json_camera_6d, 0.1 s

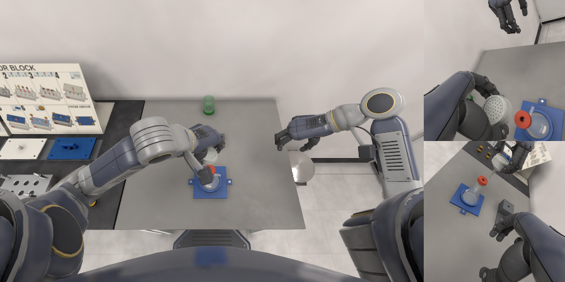R 253 20 566, 0 50 87, -98 -15 9, 54, tips 15 12 124, 24 81 126, 6 81 125, -10 40 66, -22 39 59. L -9 41 528, 1 49 87, -71 62 -34, 47, tips 15 -15 124, 24 -77 125, 6 -77 125, -10 -42 56, -22 -42 51. Base. Head 0 60. Camera 704, 0 -50 -87
{"right": {"position": [0.253, 0.020, 0.566], "rotation": [-0.173, 0.856, -0.487, -0.985, -0.149, 0.089], "gripper": 0.054, "thumb": [0.015, 0.012, 0.124], "index": [0.024, 0.081, 0.126], "middle": [0.006, 0.081, 0.125], "ring": [-0.010, 0.040, 0.066], "little": [-0.022, 0.039, 0.059]}, "left": {"position": [-0.009, 0.041, 0.528], "rotation": [0.708, 0.611, -0.354, -0.707, 0.619, -0.344], "gripper": 0.047, "thumb": [0.015, -0.015, 0.124], "index": [0.024, -0.077, 0.125], "middle": [0.006, -0.077, 0.125], "ring": [-0.010, -0.042, 0.056], "little": [-0.022, -0.042, 0.051]}, "base": [0.000, 0.000, 0.000], "head": [0.000, 1.047]}

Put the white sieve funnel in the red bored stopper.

{"right": {"position": [0.253, 0.020, 0.567], "rotation": [-0.173, 0.856, -0.487, -0.985, -0.149, 0.089], "gripper": 0.055, "thumb": [0.015, 0.012, 0.124], "index": [0.024, 0.082, 0.126], "middle": [0.006, 0.081, 0.125], "ring": [-0.010, 0.041, 0.065], "little": [-0.021, 0.039, 0.059]}, "left": {"position": [-0.006, 0.054, 0.528], "rotation": [0.707, 0.611, -0.356, -0.707, 0.615, -0.349], "gripper": 0.032, "thumb": [0.015, -0.033, 0.121], "index": [0.023, -0.069, 0.124], "middle": [0.006, -0.068, 0.123], "ring": [-0.011, -0.042, 0.057], "little": [-0.021, -0.042, 0.052]}, "base": [0.000, 0.000, 0.000], "head": [0.000, 1.047]}
